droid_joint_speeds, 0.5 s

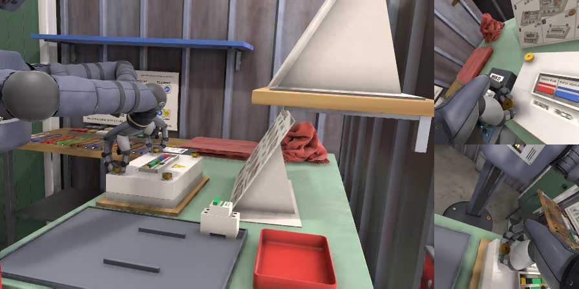R joints 91 21 -93 86 128 -87 -91, 434 -17 924, 0 1 -100, -90 43 0, 18, tips 14 29 124, 24 61 125, 6 64 125, -10 43 56, -22 42 51. L joints 102 54 -106 129 59 -98 118, 469 256 923, 0 -1 -100, -71 -70 0, 18, tips 16 -29 124, 23 -62 125, 6 -63 124, -10 -43 56, -22 -42 51. Torso joints 626. Base. Camera 774 -968 1192, -8 98 -19, 99 9 5

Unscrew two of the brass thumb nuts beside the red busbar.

[0.09, -0.33, -0.14, -0.24, -0.06, -0.52, -0.95, 0.95, -0.002, -0.028, 0.009, 0.003, 0.014, 0.004, 0.001, 0.012, 0.005, 0.000, 0.000, 0.000, 0.000, 0.000, 0.000, 0.31, -0.43, -0.40, -0.41, 0.73, -0.13, 1.08, 0.95, 0.001, 0.025, 0.008, 0.003, -0.013, 0.004, -0.001, -0.012, 0.005, 0.000, 0.000, 0.000, 0.000, 0.000, 0.000, 0.001, 0.000, 0.000, 0.000]
